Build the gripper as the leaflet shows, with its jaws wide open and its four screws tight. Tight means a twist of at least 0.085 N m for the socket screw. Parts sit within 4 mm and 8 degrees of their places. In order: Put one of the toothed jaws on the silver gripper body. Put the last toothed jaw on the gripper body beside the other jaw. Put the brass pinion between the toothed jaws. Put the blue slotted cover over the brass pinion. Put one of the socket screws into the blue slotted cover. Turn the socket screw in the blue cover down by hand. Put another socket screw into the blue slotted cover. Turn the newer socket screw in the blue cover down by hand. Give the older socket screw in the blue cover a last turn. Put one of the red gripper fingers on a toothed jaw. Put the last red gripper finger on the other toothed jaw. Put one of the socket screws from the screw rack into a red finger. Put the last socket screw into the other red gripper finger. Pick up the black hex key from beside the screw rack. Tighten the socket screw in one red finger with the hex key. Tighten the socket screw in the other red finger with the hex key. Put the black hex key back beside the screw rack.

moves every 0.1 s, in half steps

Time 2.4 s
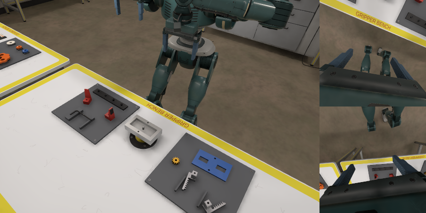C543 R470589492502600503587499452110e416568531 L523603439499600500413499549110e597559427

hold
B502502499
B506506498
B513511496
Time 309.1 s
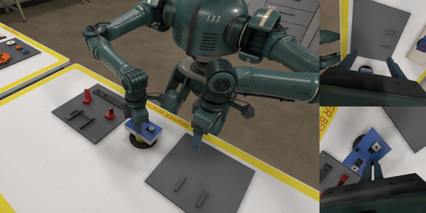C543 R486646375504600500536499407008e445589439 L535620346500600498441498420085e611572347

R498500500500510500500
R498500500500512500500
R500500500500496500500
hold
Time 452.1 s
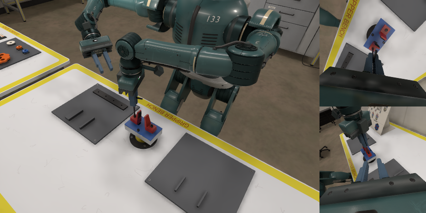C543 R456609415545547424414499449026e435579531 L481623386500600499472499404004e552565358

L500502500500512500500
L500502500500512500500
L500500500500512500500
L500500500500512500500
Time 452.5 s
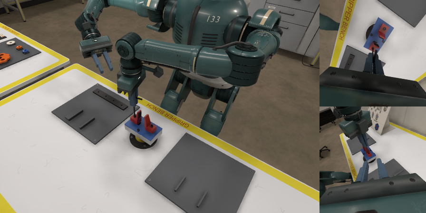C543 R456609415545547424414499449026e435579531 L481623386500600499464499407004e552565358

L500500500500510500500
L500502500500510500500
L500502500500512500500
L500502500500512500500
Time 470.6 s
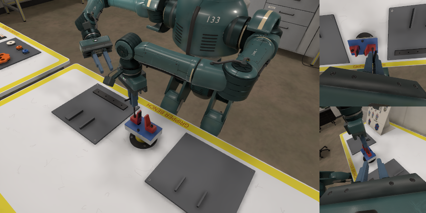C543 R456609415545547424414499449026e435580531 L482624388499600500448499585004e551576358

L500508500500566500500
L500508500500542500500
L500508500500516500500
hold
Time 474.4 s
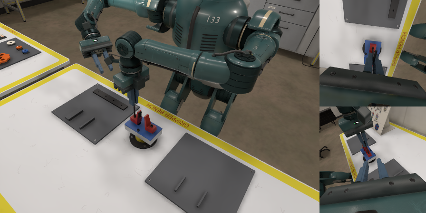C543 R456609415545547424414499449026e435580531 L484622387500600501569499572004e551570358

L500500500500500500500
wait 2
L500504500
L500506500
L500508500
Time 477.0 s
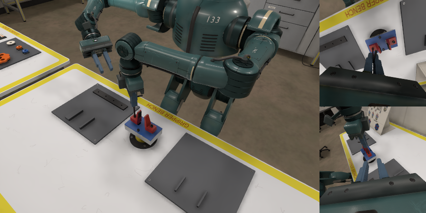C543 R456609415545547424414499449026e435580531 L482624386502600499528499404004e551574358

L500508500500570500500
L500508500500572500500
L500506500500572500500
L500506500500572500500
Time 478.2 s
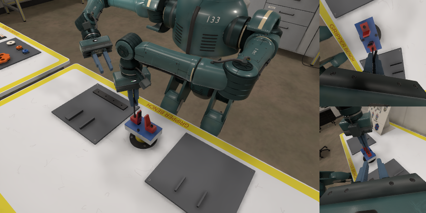C543 R456609415545547424414499449026e435580531 L481624388499600499404499472004e551575357

L500508500500572500500
L500508500500570500500
L500506500500572500500
L500508500500572500500
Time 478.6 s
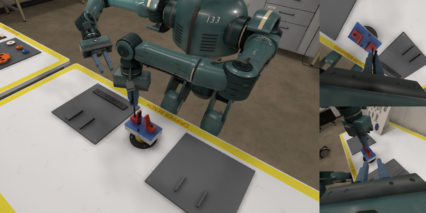C543 R456609415545547424414499449026e435580531 L482624388499600499402499518004e551575357

L500508500500572500500
L498508500500570498500
L498508498502572498500
L500508498502572500500
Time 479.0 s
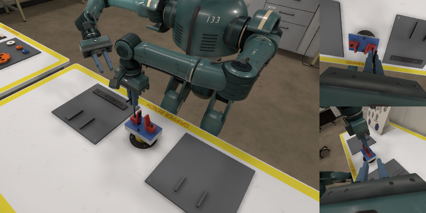C543 R456609415545547424414499449026e435580531 L482624388499600500428499569004e551576358

L502508500500570502500
L500506500500572500500
L498508500500566498500
L500508500500542500500
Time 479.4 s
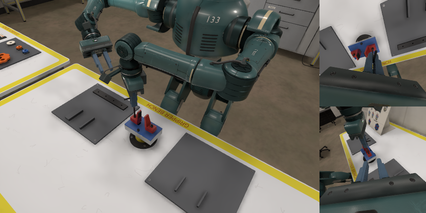C543 R456609415545547424414499449026e435580531 L483624388499600501469499595004e551576358

hold
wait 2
L500504500
L500500498
L500496500
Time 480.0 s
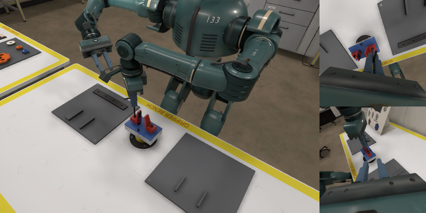C543 R456609415545547424414499449026e435580531 L483624388499600501471499596004e551576357

L500492500500492500500
L500492500500456500500
L498496500500416500500
L498500500500396500500
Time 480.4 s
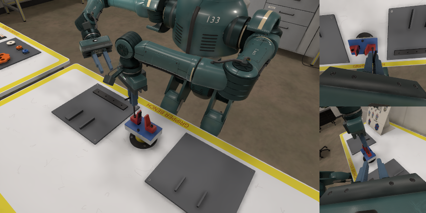C543 R456609415545547424414499449026e435580531 L482623388498600500435499576004e551575358

L500500502500394500500
L500500502500392500500
L500500500500392500500
L500502500500392500500
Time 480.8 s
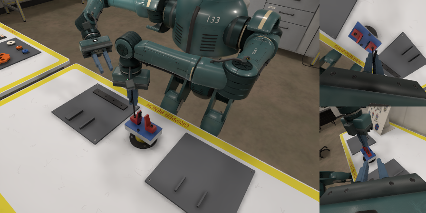C543 R456609415545547424414499449026e435580531 L481623388499600499401499516004e551575358

L500502500500392500500
L500500498500392500500
L500500498500392500500
L500500498500392500500
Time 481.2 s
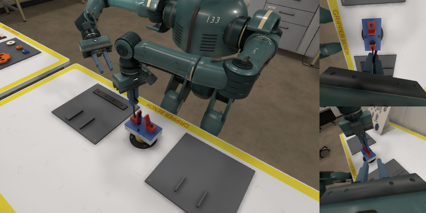C543 R456609415545547424414499449026e435580531 L481623387500600499420499439004e551574358

L500500500500392500500
L500500500500392500500
L500500500500392500500
L502498500500392500500
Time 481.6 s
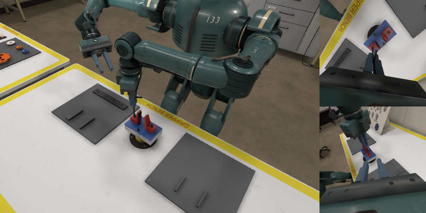C543 R456609415545547424414499449026e435580531 L481623386501600499488499401004e551574358

L502498500500392500500
L500500500500392500500
L500502502500392500500
L500500502500392500500
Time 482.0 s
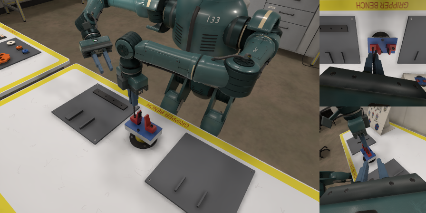C543 R456609415545547424414499449026e435580531 L482623386501600500571499430004e551573357

L498500500500394498500
L498500498500392498500
L500500500500392500500
L502500500500392500500
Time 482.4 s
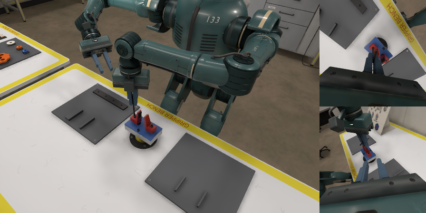C543 R456609415545547424414499449026e435580531 L483623386501600501600499492004e551572358

L502500500500392500500
L500500500500392500500
L500500500500400500500
L500500500500436500500
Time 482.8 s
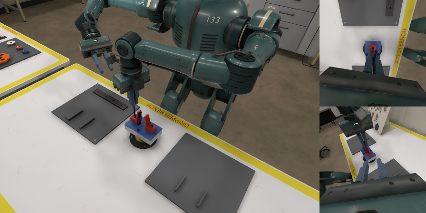C543 R456609415545547424414499449026e435580531 L483623387500600502576499565004e551570358

L500500500500476500500
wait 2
L500500500500500500500
L500504500
L500506500
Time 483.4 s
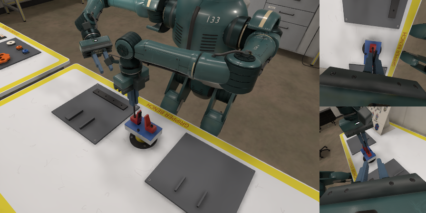C543 R456609415545547424414499449026e435580531 L483623387500600502569499572004e551570358

L500508500
L500508500
L500508500
L500506500500504500500
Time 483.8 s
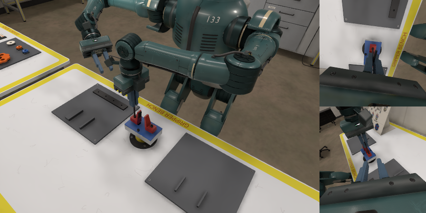C543 R456609415545547424414499449026e435580531 L484624387500600502569499572004e551571358

L500508500500522500500
L500508500500544500500
L500508500500554500500
L500506500500558500500
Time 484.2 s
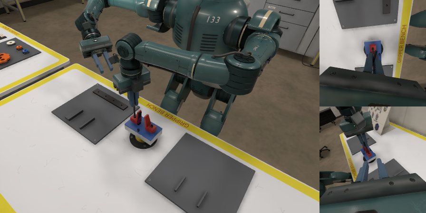C543 R456609415545547424414499449026e435580531 L483624387500600501586499552004e551571358

L500508500500558500500
L500508500500556500500
L500508500500558500500
L498506500500556498500
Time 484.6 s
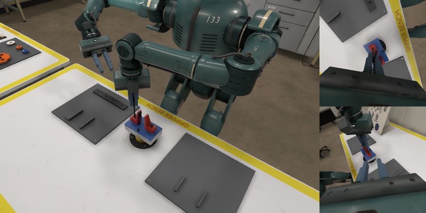C543 R456609415545547424414499449026e435580531 L483624386501600501599499512004e551572358

L498508500500556498500
L500508500500556500500
L500506498502558502500
L500506498502558500500
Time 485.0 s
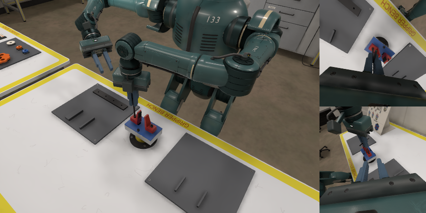C543 R456609415545547424414499449026e435580531 L483624386501600501596499471004e551572358

L500508500500558500500
L500508500498556500500
L500506500500556500500
L500506498502558500500
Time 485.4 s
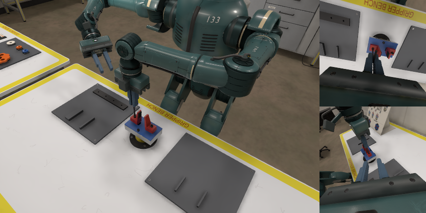C543 R456609415545547424414499449026e435580531 L482624386502600500576499435004e551573358

L500508500500558500500
L498508500500556500500
L498508500500558500500
L500508500500558500500
